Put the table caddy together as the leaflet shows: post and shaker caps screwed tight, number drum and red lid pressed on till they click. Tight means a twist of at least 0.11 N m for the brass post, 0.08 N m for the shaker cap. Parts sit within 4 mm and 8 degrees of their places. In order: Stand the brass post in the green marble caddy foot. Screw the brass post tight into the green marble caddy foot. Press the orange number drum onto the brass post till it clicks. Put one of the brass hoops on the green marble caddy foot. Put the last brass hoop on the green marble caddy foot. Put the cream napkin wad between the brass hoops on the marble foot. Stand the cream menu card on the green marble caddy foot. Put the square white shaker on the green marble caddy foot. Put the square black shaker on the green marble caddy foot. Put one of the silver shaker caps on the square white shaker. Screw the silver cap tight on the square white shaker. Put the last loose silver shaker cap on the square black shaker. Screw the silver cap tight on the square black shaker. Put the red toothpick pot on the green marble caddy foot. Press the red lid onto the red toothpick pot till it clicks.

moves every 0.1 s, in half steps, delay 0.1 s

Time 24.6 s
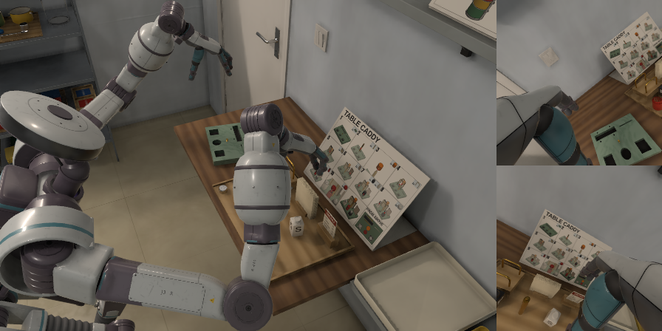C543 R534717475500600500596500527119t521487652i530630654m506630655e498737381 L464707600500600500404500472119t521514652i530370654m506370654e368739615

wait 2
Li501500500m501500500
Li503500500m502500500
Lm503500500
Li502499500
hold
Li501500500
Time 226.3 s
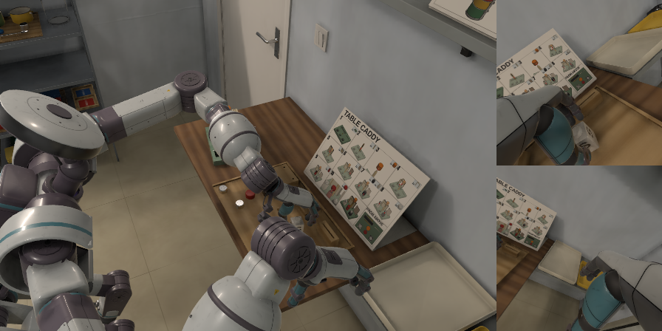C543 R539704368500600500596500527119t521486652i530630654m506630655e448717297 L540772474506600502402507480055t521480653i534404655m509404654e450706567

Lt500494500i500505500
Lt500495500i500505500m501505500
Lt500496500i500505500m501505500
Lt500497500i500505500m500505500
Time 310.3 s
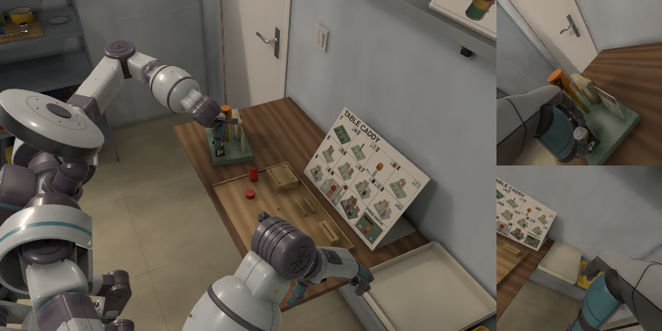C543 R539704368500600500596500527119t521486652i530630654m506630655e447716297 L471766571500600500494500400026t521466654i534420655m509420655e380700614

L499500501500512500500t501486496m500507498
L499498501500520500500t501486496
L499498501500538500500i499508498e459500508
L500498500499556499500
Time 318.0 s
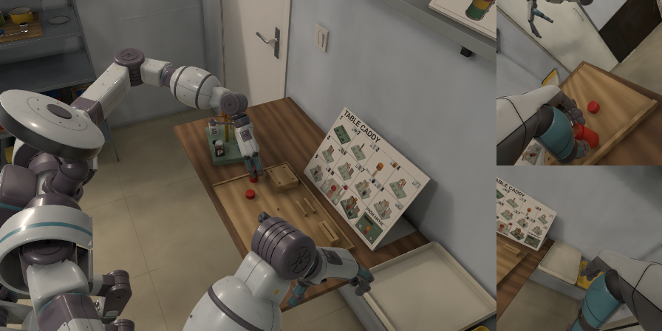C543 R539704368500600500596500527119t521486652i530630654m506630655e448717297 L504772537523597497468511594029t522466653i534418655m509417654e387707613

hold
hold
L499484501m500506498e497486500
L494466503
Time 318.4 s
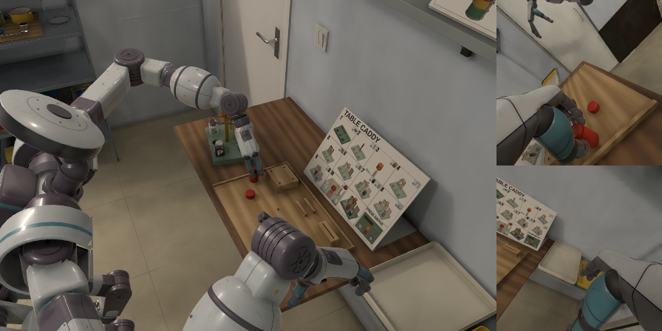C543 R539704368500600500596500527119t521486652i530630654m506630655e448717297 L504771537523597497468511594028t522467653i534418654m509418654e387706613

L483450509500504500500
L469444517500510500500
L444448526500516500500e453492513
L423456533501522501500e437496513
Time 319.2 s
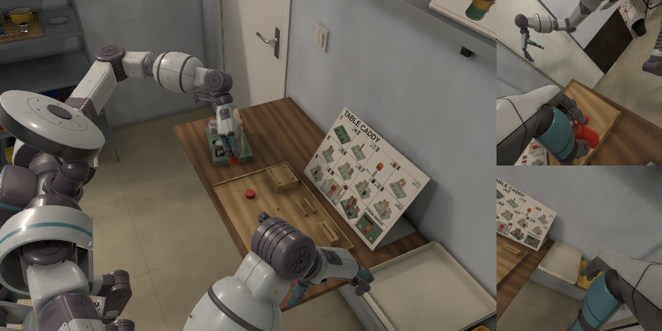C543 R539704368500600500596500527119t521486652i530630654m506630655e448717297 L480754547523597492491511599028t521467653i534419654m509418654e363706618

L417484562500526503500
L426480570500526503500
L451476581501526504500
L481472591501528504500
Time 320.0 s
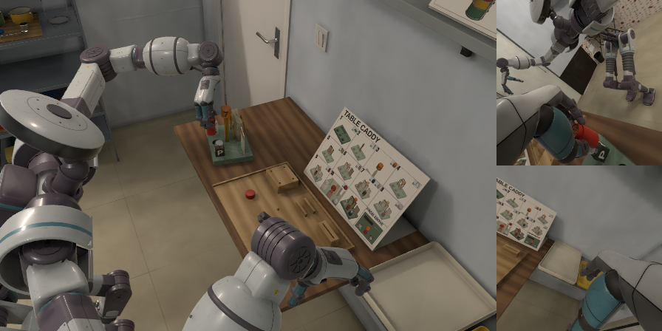C543 R539704368500600500596500527119t521486652i530630654m506630655e448717297 L464745579518597484527511596028t521467653i534419654m509418654e357707618

L512572539501520501500e535506498
L507574513504516501500
L503566503504510501500
L501550501
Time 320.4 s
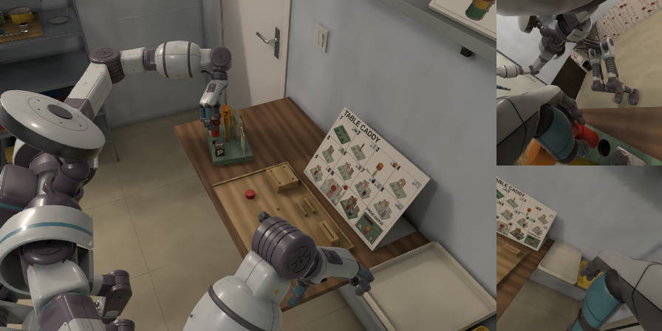C543 R539704368500600500596500527119t521486652i530630654m506630655e448717297 L466760589515597481543511590028t521467653i534419654m509418654e365709618

L499528501
hold
hold
hold
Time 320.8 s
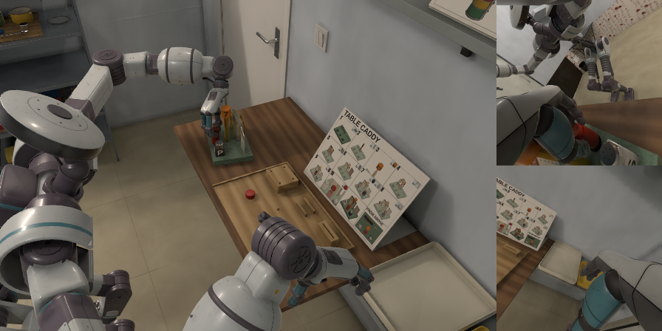C543 R539704368500600500596500527119t521486652i530630654m506630655e448717297 L466765589514597482543511590028t521467653i534419654m509418654e365710618

hold
L503502503504500501500
L506504503507500501500
L504506501
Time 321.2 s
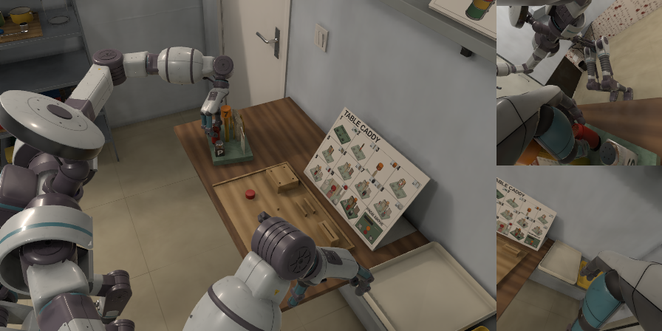C543 R539704368500600500596500527119t521486652i530630654m506630655e448717297 L467766589514598484543508590028t521467653i534419654m509418654e366710618

L500510500
L499512501
L499510501
L500508500
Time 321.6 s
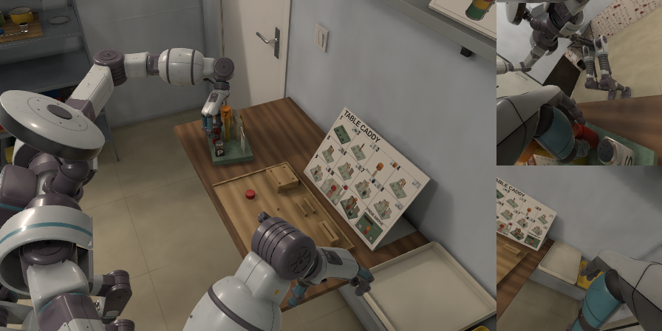C543 R539704368500600500596500527119t521486652i530630654m506630655e448717297 L467768589514598485543508590028t521467653i534419654m509418654e366710618

L500510500
L501512501
L501512501
L501510501
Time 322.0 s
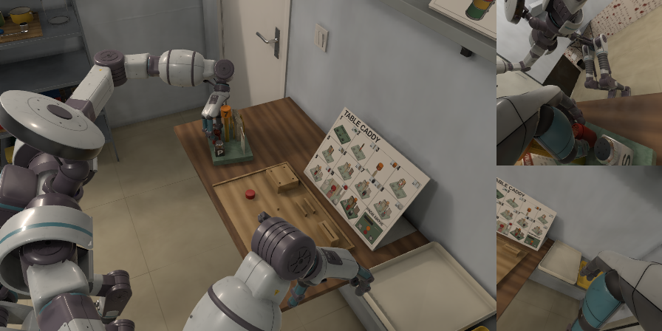C543 R539704368500600500596500527119t521486652i530630654m506630655e448717297 L467770589514598485543508590028t521467653i534419654m509418654e366711618

L501510501
L501508501
hold
L500502500
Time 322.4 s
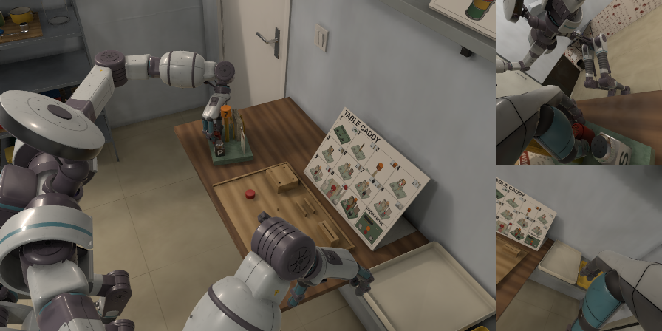C543 R539704368500600500596500527119t521486652i530630654m506630655e448717297 L467772589514598485543508590028t521467653i534419654m509418654e367712618

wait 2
L501502501500502500500t500489498i499505499m500504499
Lt500496500i500502500m500501500
L500502500t500501500i500499500m500499500
hold
L500500500t500501500i500499500
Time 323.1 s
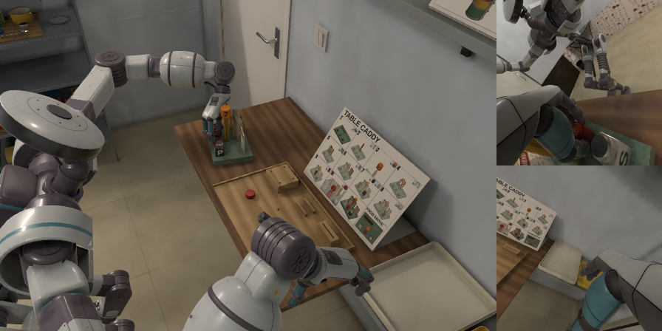C543 R539704368500600500596500527119t521486652i530630654m506630655e448717297 L467772590514598485544508589031t521468654i534417655m509417654e367712618

L500496500t500501500i500499500m500499500
L500482500t500503500i500497500m500497500
L500464500500498500500t500503500i500497500m500496500e500484500
L500440500501494501500m500498500
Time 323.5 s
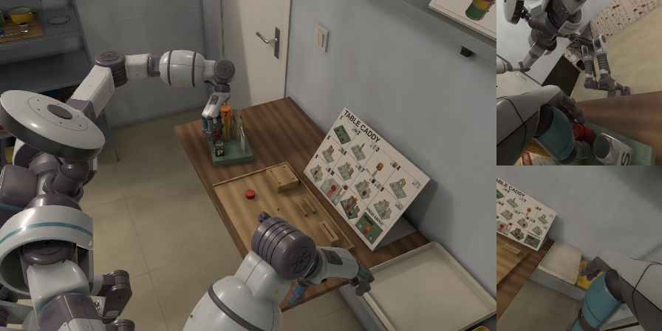C543 R539704368500600500596500527119t521486652i530630654m506630655e448717297 L467768590513598485544508590037t521471654i534414655m509414654e367710618

L499424496501488501500
L496416484501480501500
L490418468501474501500i500499500
L485440438503472503500e463488500
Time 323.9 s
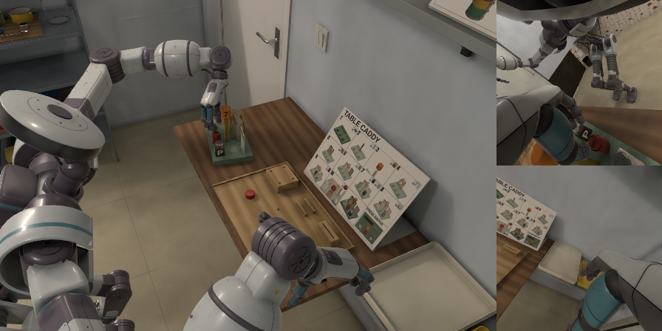C543 R539704368500600500596500527119t521486652i530630654m506630655e448717297 L466751586514598488531507595038t521472654i534413655m509413654e362707618

L482466413503470503500t500499500m500499500e458488500
L481488400501470501500
L481504400500470503500
L492512403499470501500
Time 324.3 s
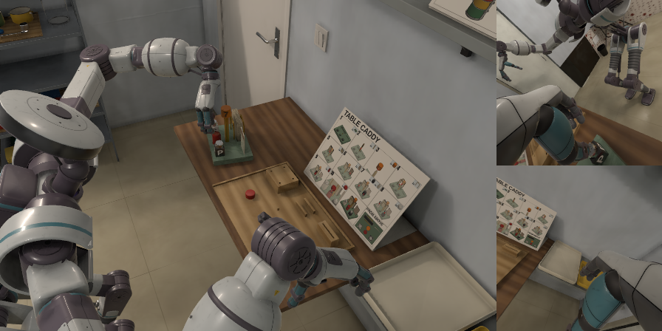C543 R539704368500600500596500527119t521486652i530630654m506630655e448717297 L462747567514599495508504600038t521471654i534413655m509413654e354706618

L505514404499470501500
L523516405499470501500e518494498
L541516406499472501500e542484497
L558514415500480500500e564480495
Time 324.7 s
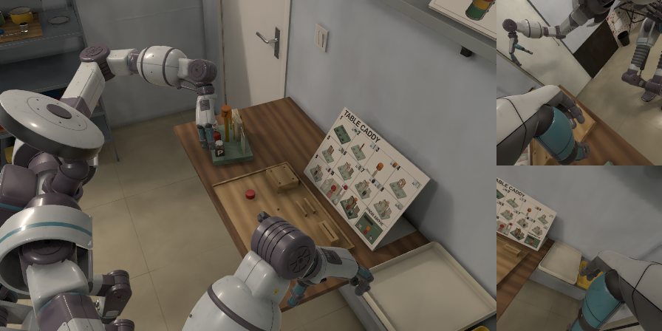C543 R539704368500600500596500527119t521486652i530630654m506630655e448717297 L466750546513599499486503599038t521471654i534413655m509412654e359705618

L568514424500486500500e583480489
L576512428e593480485
L580512433e599480479
L583512435e600486475
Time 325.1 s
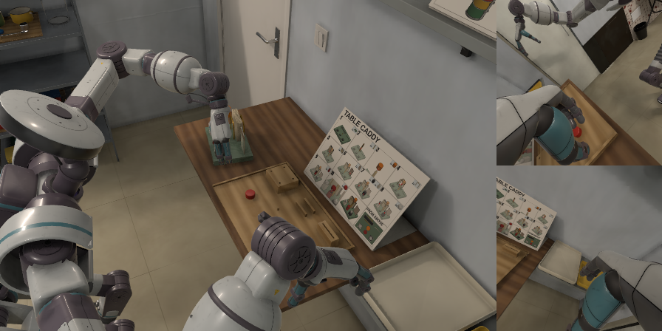C543 R539704368500600500596500527119t521486652i530630654m506630655e448717297 L480752533512599500480502598038t521471654i534413655m509412654e373701616

L580518438e594490472
L574526444e587496471
L567534454e573502474
L546540470e548508483
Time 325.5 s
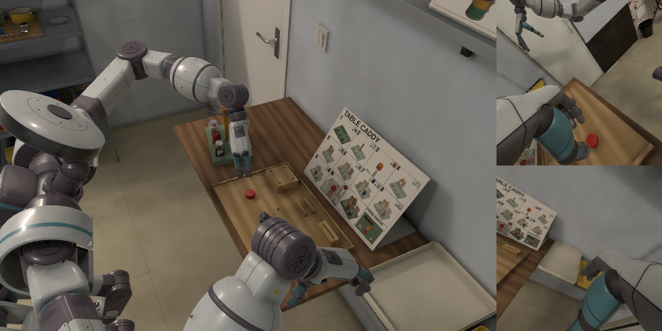C543 R539704368500600500596500527119t521486652i530630654m506630655e448717297 L498756519512599500480503598038t521471654i534413655m509412654e397698608

L524542484
L510526493
hold
L500502500
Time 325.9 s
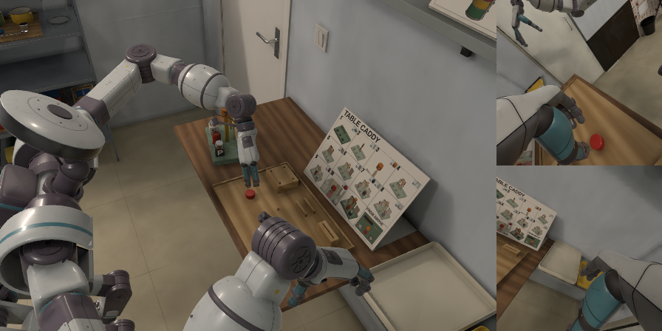C543 R539704368500600500596500527119t521486652i530630654m506630655e448717297 L501762517512599499480503598038t521471654i534413655m509412654e401700607

hold
L500506500t500501500i500499500
L500526500t500505500i500496500m500496500
L500550500t500506500i500494500m500494500
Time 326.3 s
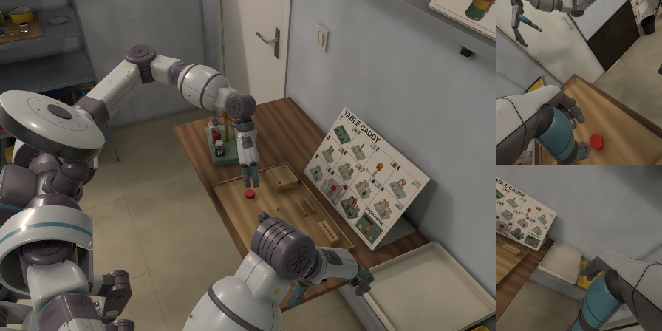C543 R539704368500600500596500527119t521486652i530630654m506630655e448717297 L501764517513599499480503598041t521472654i534411655m509412654e401701607

L500566500i500496500e506522500
L499570499m500498500e507520499
L499556499
L499538501
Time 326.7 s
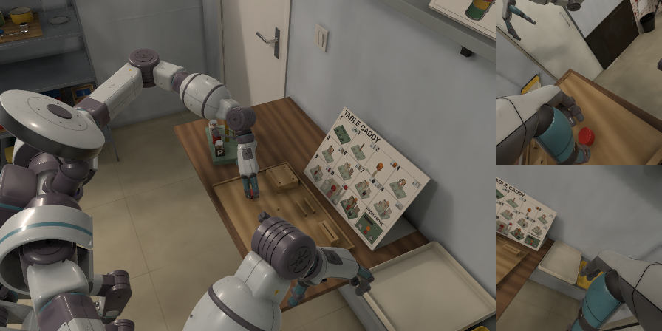C543 R539704368500600500596500527119t521486652i530630654m506630655e448717297 L501778516512599499480503598049t521477654i534407655m509407654e402706607

L500518503
hold
L500502500
hold
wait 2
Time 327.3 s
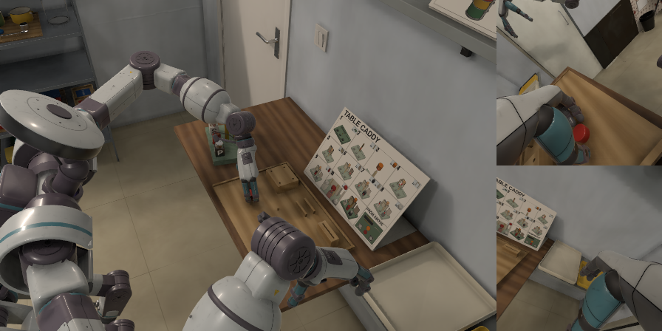C543 R539704368500600500596500527119t521486652i530630654m506630655e448717297 L501780517513599500480503598049t521477654i534407655m509407654e402708607

Lt500495500i500504500m500503500
L500504497t500493500i500506500m500505500
hold
L500504500t501494500i500506500m500505500
Lt501494499i500506500m500505500
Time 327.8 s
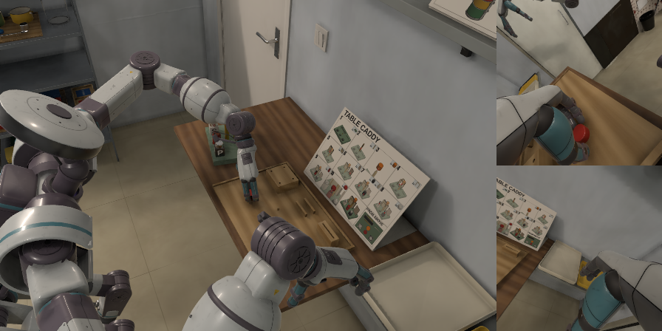C543 R539704368500600500596500527119t521486652i530630654m506630655e448717297 L501780517513599500480503598039t520472654i534414655m509412654e403707607

L500504500t501494499i500506500m500505500
Lt501494500i500506500m500505500
Lt500501500i500503500m500505500
L500506500t501495499i499503499m500502499
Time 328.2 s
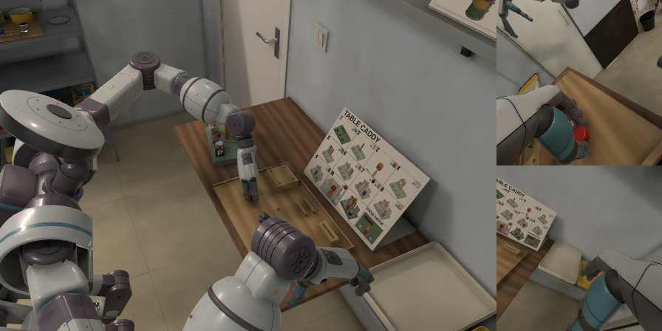C543 R539704368500600500596500527119t521486652i530630654m506630655e448717297 L501780516513599499480503598030t521469654i534419655m509417655e403708607

L500504500t502483495i499508497m500506497
Lt503472492i498513496m499510496
L501504499t503470490i498514495m499512495
Lt503471491i498515496m499513495
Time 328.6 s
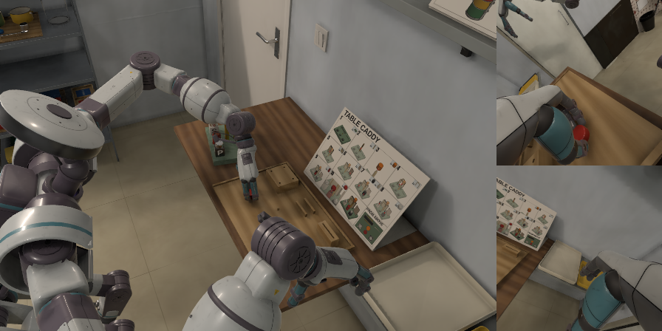C543 R539704368500600500596500527119t521486652i530630654m506630655e448717297 L501780517513599499480503598027t521466653i534420654m508418654e403708607

hold
L500500500
L500486500
L497466503e492484503
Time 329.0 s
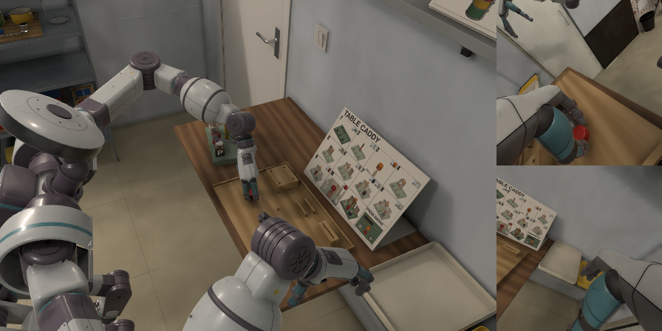C543 R539704368500600500596500527119t521486652i530630654m506630655e448717297 L501780516512599499480503598026t521466653i535421655m508419654e403708607

L487450516e477478509
Re500500500 L472444531e455478517
L455448551e432490526
L444452568e420494528
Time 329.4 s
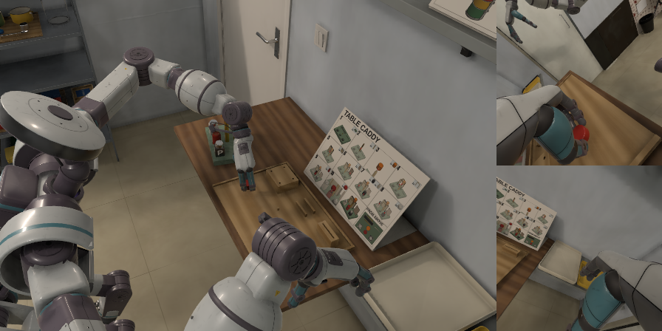C543 R539704368500600500596500527119t521486652i530630654m506630655e448717297 L496768523513599500480503598026t521466653i535421655m508419654e393703611

L433464577e406502531
L432466581e403504528
L434476581e405510522
L440480584e411510514
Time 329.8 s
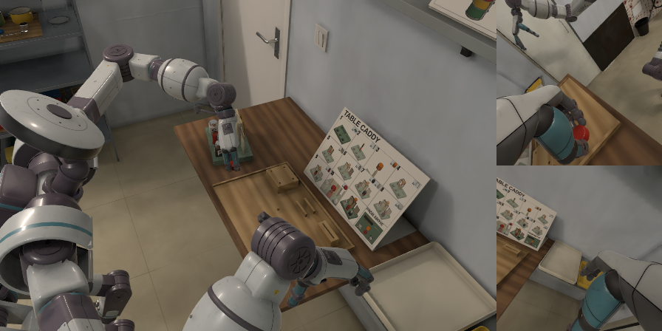C543 R539704368500600500596500527119t521486652i530630654m506630655e448717297 L481761540514599499480503598026t521466653i535421655m508419654e373705616

L447480591e420510511
L456480599e428512508
L467480602e442510505
L479484605e456508502
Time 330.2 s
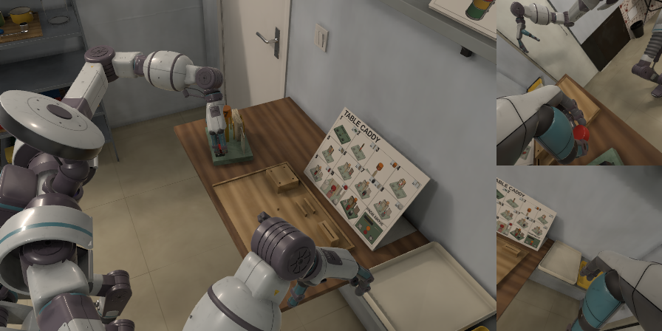C543 R539704368500600500596500527119t521486652i530630654m506630655e448717297 L471757560514599499480504598026t521466653i535421655m508419654e356707618

L483488603e466506500
L484494602e472506500
L487508593e479504499
L488524581
